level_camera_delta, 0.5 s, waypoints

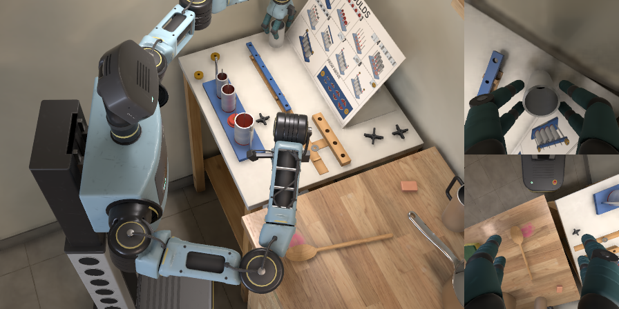R 129 1299 737, 0 100 0, -2 0 100, 112, tips 19 -66 131, 19 66 131, -19 66 131, -19 -66 131. L 156 1476 1412, -1 100 5, 62 -4 79, 49, tips 19 32 131, 19 -33 131, -19 -32 131, -19 33 131. Base. Camera 1550, 0 85 53, 100 0 0

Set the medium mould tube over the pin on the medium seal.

R500500500500500500500 L500500500500500500487t500492500i500508500m500508500r500492500 B500500500
